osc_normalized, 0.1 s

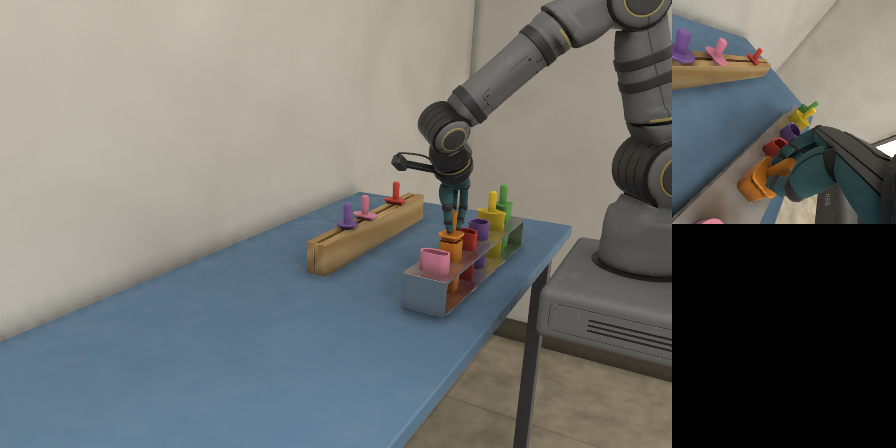R 361 66 132, -1 -1 -100, 3 -100 1, 10, tips 14 28 104, 20 51 105, 5 49 105. Base. Camera 6 1024 452, 50 -81 -30, -85 -53 1

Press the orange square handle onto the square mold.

[-0.006, -0.002, -0.022, 0.000, 0.000, 0.000, 1.00, 0.000, 0.000, 0.000, 0.000, 0.000, 0.000, 0.000, 0.000, 0.000, 0.000, 0.000, 0.000]
